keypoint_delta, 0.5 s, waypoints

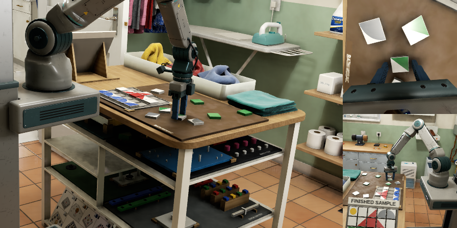R 68 496 1596, 0 100 0, 42 0 91, 57. Base. Camera 523, 3 30 95, 100 -8 0

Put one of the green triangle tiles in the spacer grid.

R497490503509500519492500481 B500500500
